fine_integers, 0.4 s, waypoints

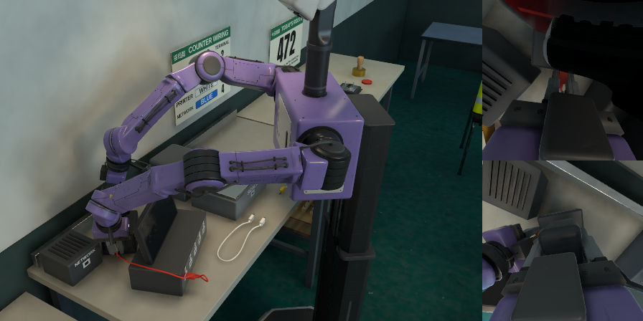R 627 1 158, 21 0 -98, 1 -100 1, 64. L 621 89 49, 0 -28 -96, -100 -1 0, 16. Base. Camera 363 1162 992, -8 -85 -52, -100 9 1
62701,121,15794,31184,97,3358,6445,62090,8852,4929,20835,-20552,2934,1596,0,0,0

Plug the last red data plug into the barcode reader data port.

62813,111,15667,31200,86,3358,5441,62217,8652,4815,20826,-20584,2870,0,1,0,-4
